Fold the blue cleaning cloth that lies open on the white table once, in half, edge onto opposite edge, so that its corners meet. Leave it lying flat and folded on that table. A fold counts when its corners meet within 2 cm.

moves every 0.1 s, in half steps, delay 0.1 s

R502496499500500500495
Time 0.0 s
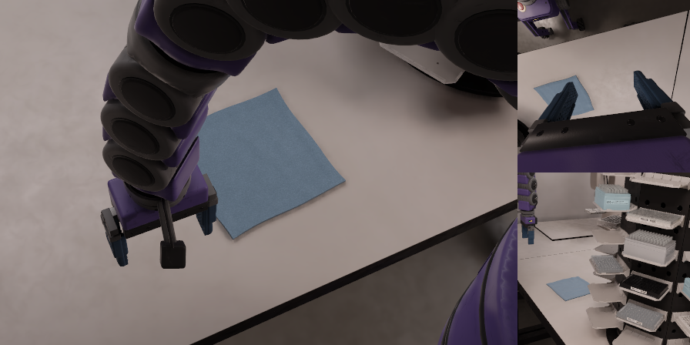C560 R486731359500600500409500459094e504611352

R506502508
R512508525500500500486
R518518547500498500500
R524528566500496500484
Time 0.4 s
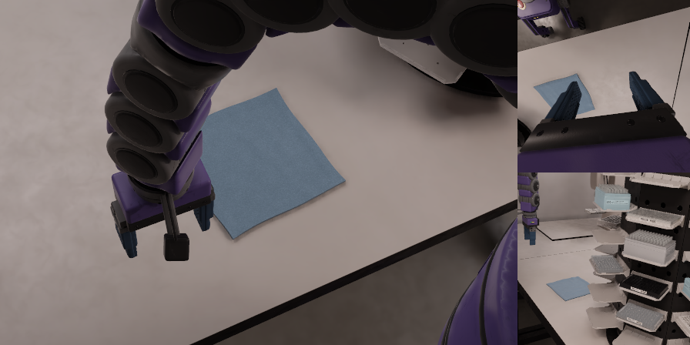C560 R488733365500600500409500458078e505613357

R527538582
R528542589501496502479
R530546588501494502500
R529548586501494502474
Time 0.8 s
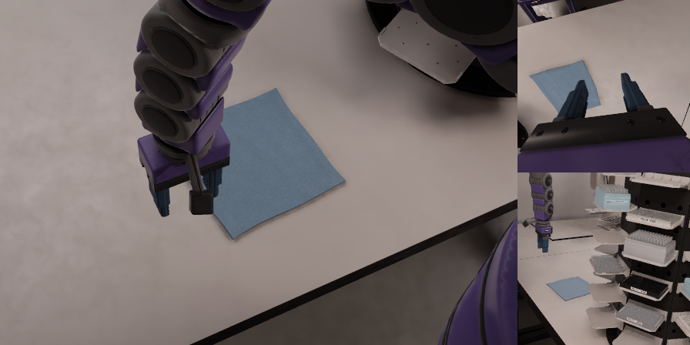C560 R494743384500600499411500455048e509623376

R530554583
R525560579503496501500
R523562573503494501500
R524566562502492499500
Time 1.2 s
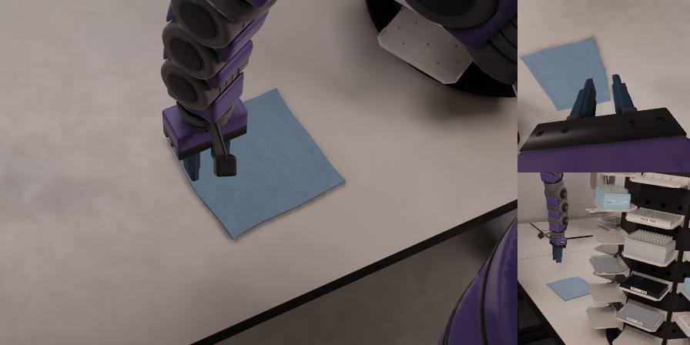C560 R499757402500600499412500452030e514637391

R516558550503494501500
R512546530501496502500
R503524516
R504508503503498501500
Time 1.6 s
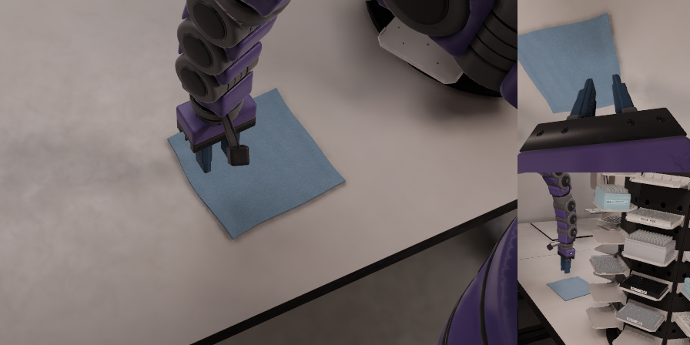C560 R502767410500600499414500449030e517648397

R502500499
hold
hold
hold
R504496498
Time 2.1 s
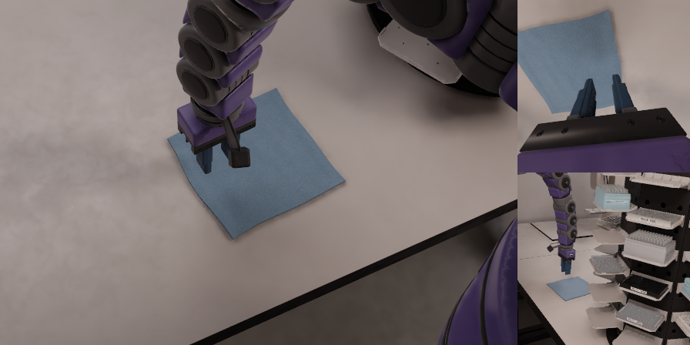C560 R501768410500600500414500449030e517648397

R504494498
R504494498
hold
hold
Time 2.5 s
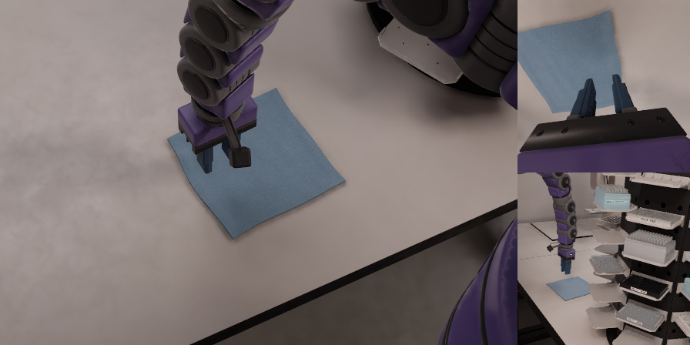C560 R502767409500600500414500449030e517648397

R502498499
R500508496
R497522495
R496534493
R494542492
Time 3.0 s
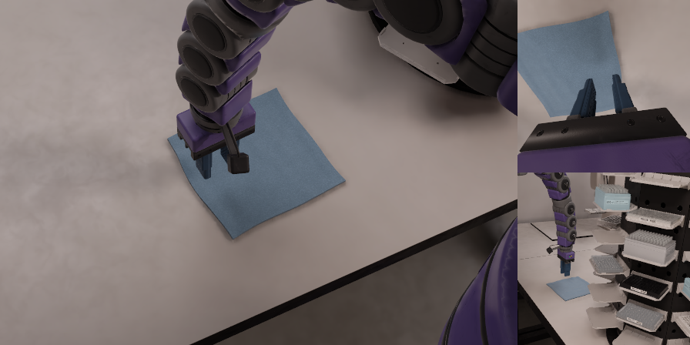C560 R501772408501600500414501449030e516653396

R495546494501502502500
R496546495
R498538496
R501528497
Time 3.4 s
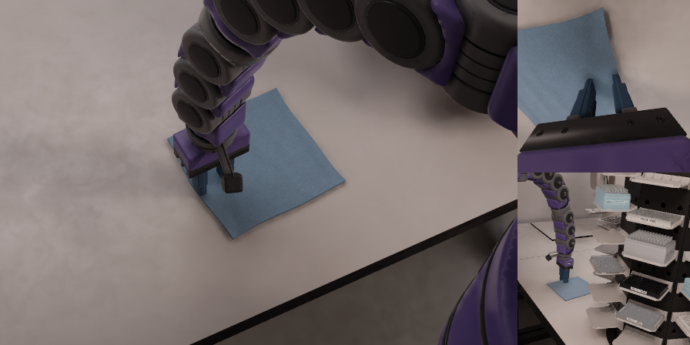C560 R500782408500600500414500450029e515662395

R502520499
R502512499
R502506499
R502504499
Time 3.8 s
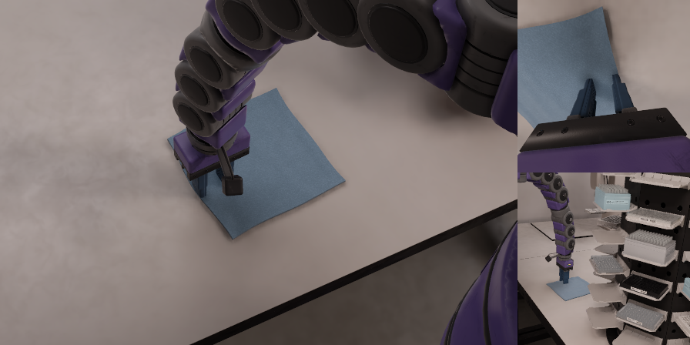C560 R500782408500600500414500450029e515663395

hold
hold
R502486499
R502476499
R502464499
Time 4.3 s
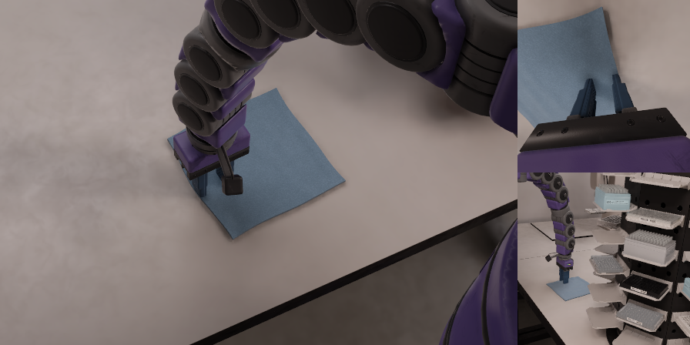C560 R500780408500600500414500450030e515660395

R504456498
R502468499
R502488499
hold
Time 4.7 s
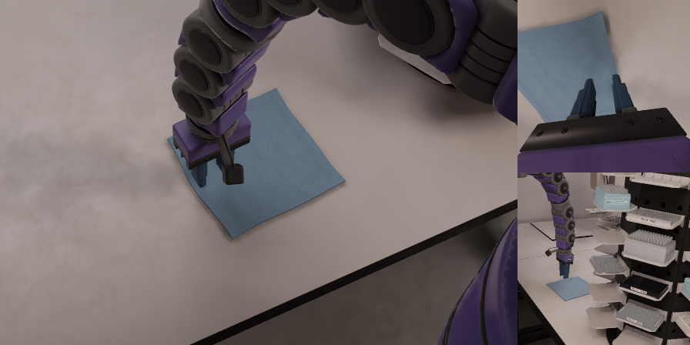C560 R500774408500600500414500450030e515654395

hold
R500498500
R495510507
R491524513
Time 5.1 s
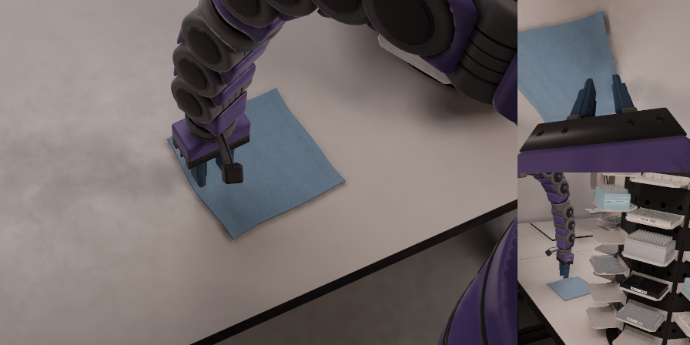C560 R499775408500600500414500450030e515656395

R493532512
R497526508
R499512503
R504504498
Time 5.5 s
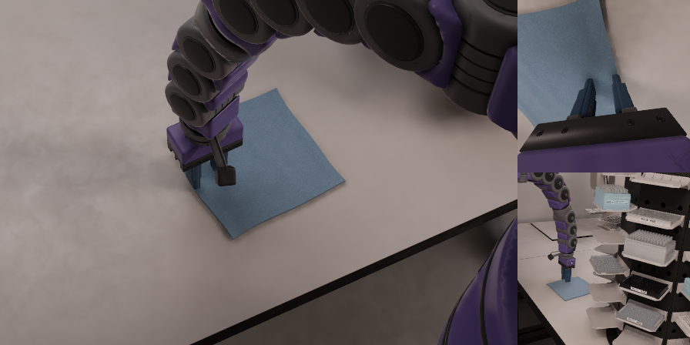C560 R497781410500600500414500450030e515662396

R504502498
hold
hold
R504500498500500500490
R504500498500500500490
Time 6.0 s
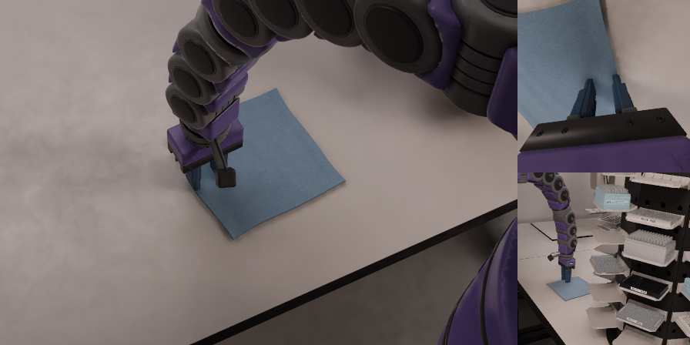C560 R497782410500600500414500450029e515663396

R502500499500500500490
R502500499500500500490
R502500499500500500491
R504500498500500500495
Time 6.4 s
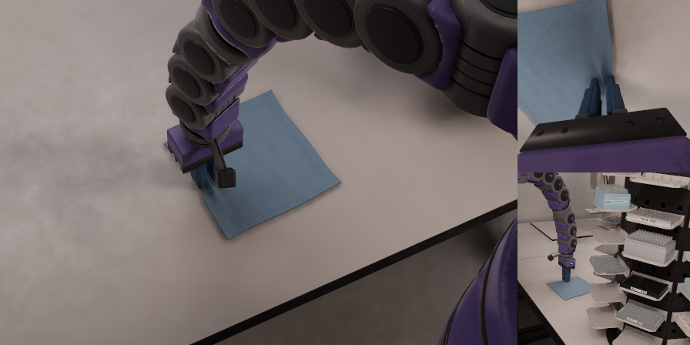C560 R498782410500600500414500450008e515663396

R504500498
hold
R502502499
hold
R504500498500500500490
hold
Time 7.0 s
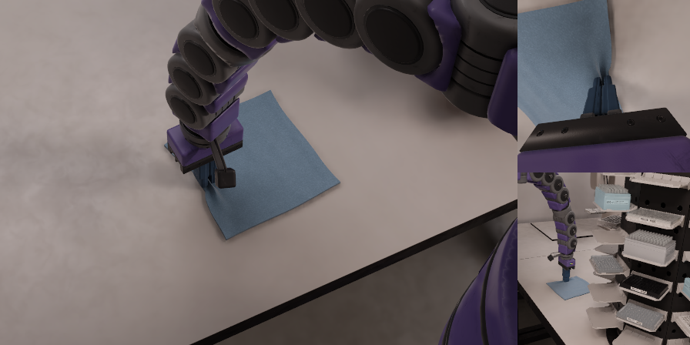C560 R497782410500600500414500450004e515663396

hold
hold
R505484502
R511470504498500501500
R521454510
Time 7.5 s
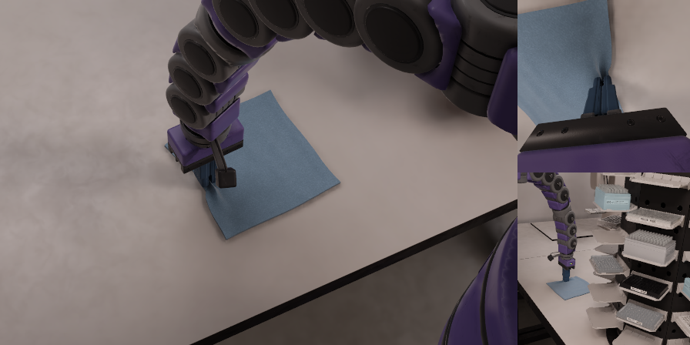C560 R498780410500600500414500450004e516660397

R529444517
R539444525
R551454531
R559468538
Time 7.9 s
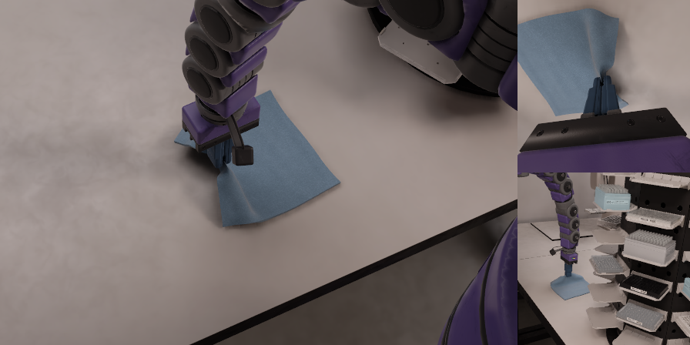C560 R505769415499600500414499450004e522649402

R565486537
R565506537
R560522535
R550534529
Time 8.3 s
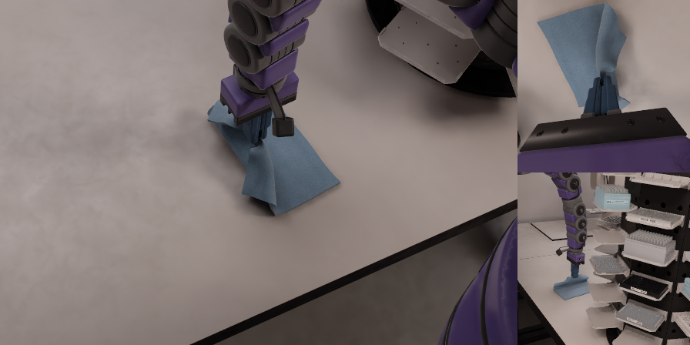C560 R519768423500600499414499450004e532649411

R540538523
R530534516
R522528509
R513516503
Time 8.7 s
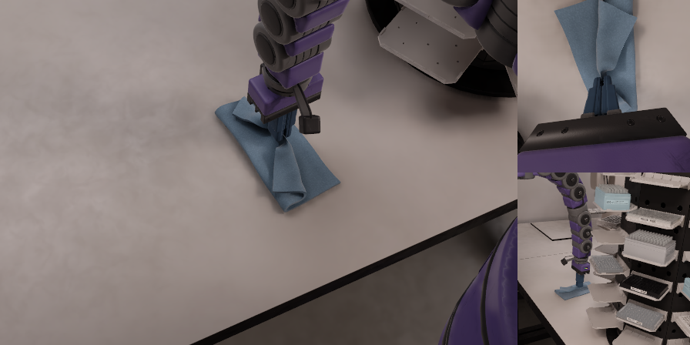C560 R526777428500600499414499450004e537657414

hold
hold
hold
hold
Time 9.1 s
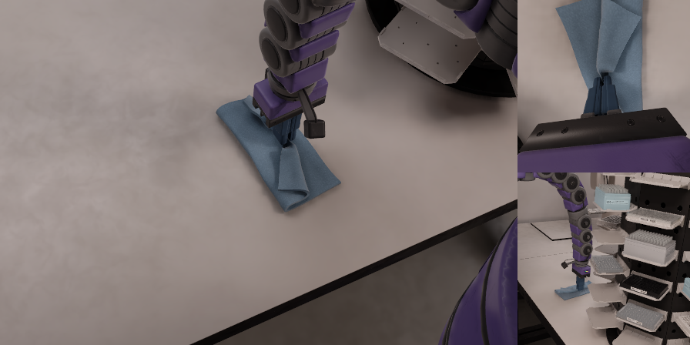C560 R527778428500600499414500450004e537658414

hold
R501496502
hold
hold
R502498499
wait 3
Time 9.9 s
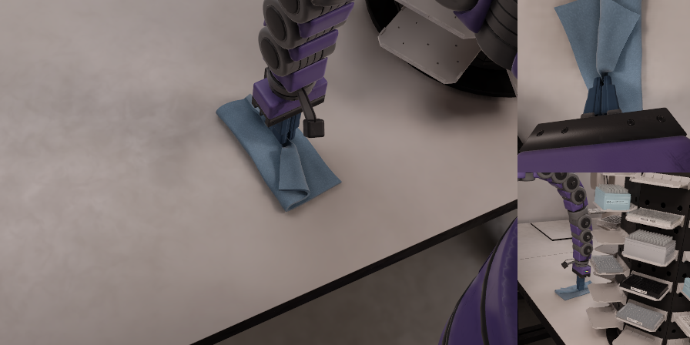C560 R527778428500600500414500450004e537658414

R502496499500500500515
hold
hold
hold
R503490501500500500504
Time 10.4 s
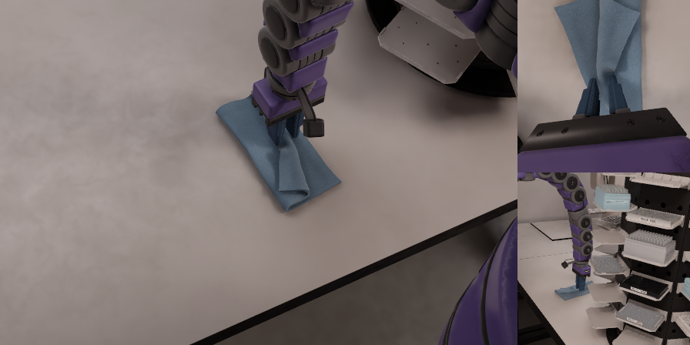C560 R527778428500600499414500450019e537658414

R503474501
R498464496502500499492
R489464487503500496500
R477476480502500495485
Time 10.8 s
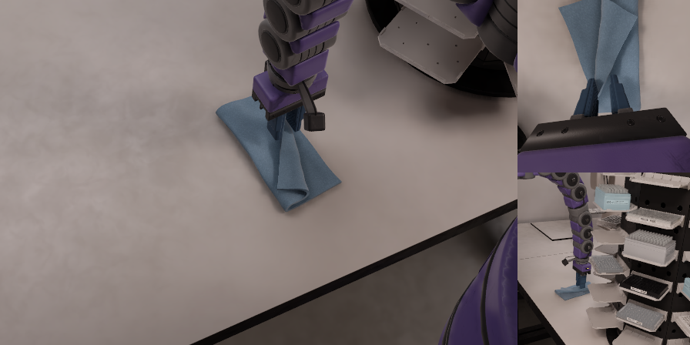C560 R526773428500600501414501450018e535652413

R464492477504500494500
R465510479505500491500
R476524483503500492500
R488532490503500496500
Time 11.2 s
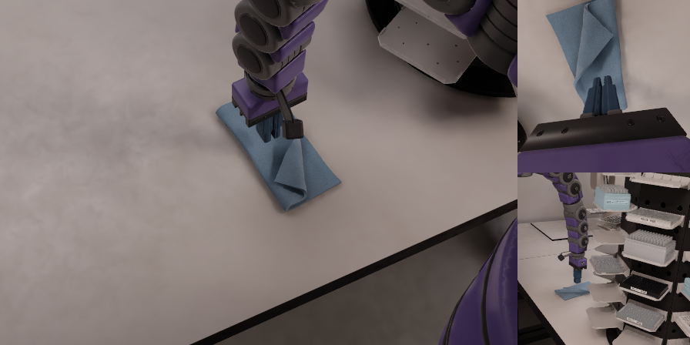C560 R519773424506600503414507450005e526655407

R496534497
R502526499
R504514500
R504506500
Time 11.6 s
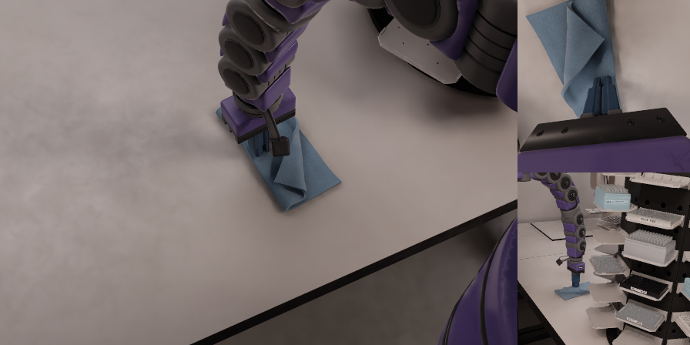C560 R518780423507600504414508450005e526661406

hold
R506500499500500500514
R513498503
R519498506500500500529
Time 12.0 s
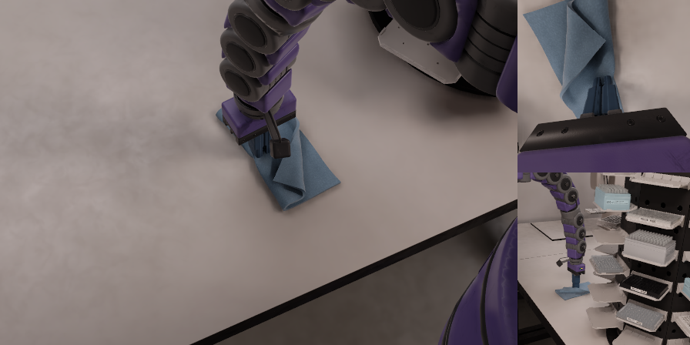C560 R519781424507600504414508450005e526661406

R520498508
R520498508500500500540
R520498508500500500540
R518498509499500498540
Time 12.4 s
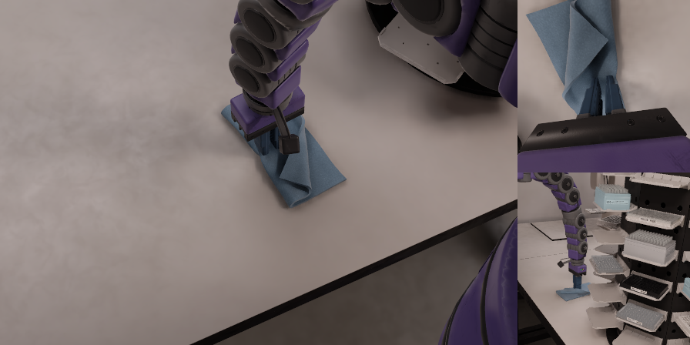C560 R522781426507600504414508450020e529661408

R518496509499500498537
R514498506
hold
hold
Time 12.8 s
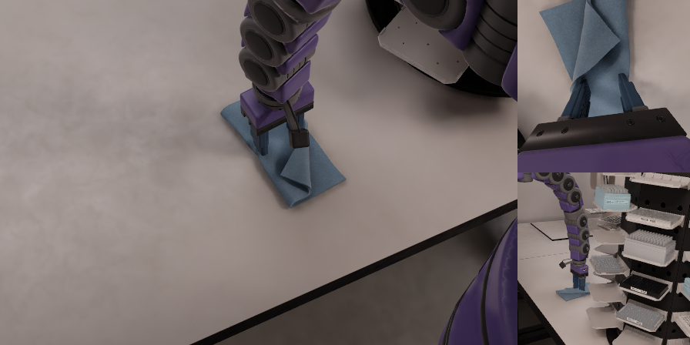C560 R525780427507600504414508450056e531660410

R502498499
hold
hold
hold
R502486499500500500503
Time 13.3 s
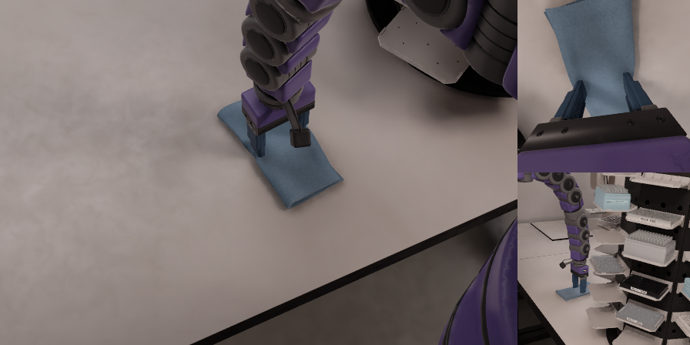C560 R525780427507600504414508450062e531660410

R501472497
R499450498499500503500
R497430499498500505500
R498416496496500506500
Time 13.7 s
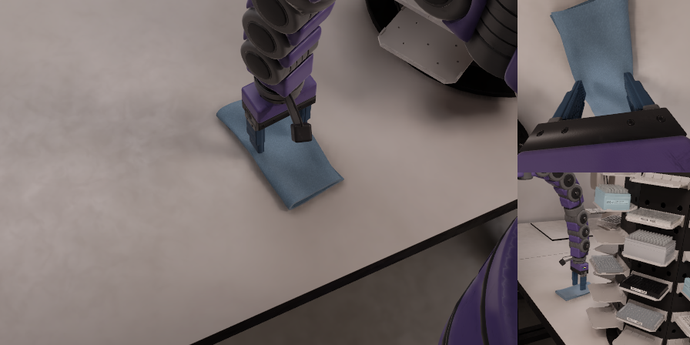C560 R525773427506600503414507450065e532650411

R496410497495500507500
R494422496495500507500
R495438494495500504500
R497466495496500502500
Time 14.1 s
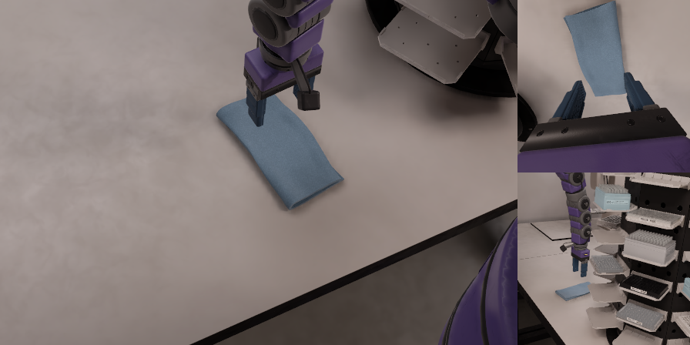C560 R523756426500600501414501450065e536634411

R498486501
hold
R502496499
hold
